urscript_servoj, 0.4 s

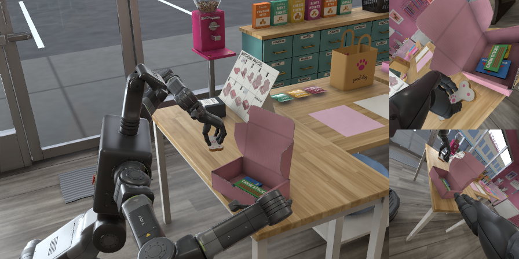R joints 87 81 -55 94 128 -80 -55, 467 -371 902, 6 16 -98, 34 92 18, 30, tips 55 104 74, 27 143 97, 5 153 102, -18 145 97, -40 123 85. L joints 126 60 -88 142 77 -90 83, 407 184 898, 0 0 -100, -100 -1 0, 23, tips 15 -26 124, 21 -64 126, 4 -63 126, -13 -63 122, -27 -59 109. Torso joints 133. Base. Camera 152 -1347 1738, 10 89 -45, 99 -14 -5
servoj([1.5134, 1.4207, -0.9684, 1.6489, 2.2256, -1.3972, -0.9584]) # right
rq_move(177) # right
set_thumb([0.055, 0.104, 0.074]) # right
set_index([0.027, 0.143, 0.097]) # right
set_middle([0.005, 0.153, 0.102]) # right
set_ring([-0.018, 0.145, 0.097]) # right
set_little([-0.040, 0.123, 0.085]) # right
servoj([2.1994, 1.0405, -1.5301, 2.4791, 1.3437, -1.5662, 1.4427]) # left
rq_move(194) # left
set_thumb([0.015, -0.026, 0.124]) # left
set_index([0.021, -0.064, 0.126]) # left
set_middle([0.004, -0.063, 0.126]) # left
set_ring([-0.013, -0.063, 0.122]) # left
set_little([-0.027, -0.059, 0.109]) # left
set_torso([0.133])
set_base([0.000, 0.000, 0.0000])

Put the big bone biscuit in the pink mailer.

servoj([1.5644, 1.4294, -0.9919, 1.6556, 2.2350, -1.4066, -0.9474]) # right
set_middle([0.005, 0.154, 0.101]) # right
servoj([2.2526, 0.6963, -1.5762, 2.3273, 1.3578, -1.6654, 1.7515]) # left
rq_move(234) # left
set_thumb([0.013, -0.039, 0.121]) # left
set_index([0.021, -0.056, 0.124]) # left
set_middle([0.004, -0.060, 0.124]) # left
set_ring([-0.012, -0.061, 0.121]) # left
set_little([-0.027, -0.060, 0.109]) # left
set_torso([0.127])
set_base([0.000, 0.000, 0.0001])
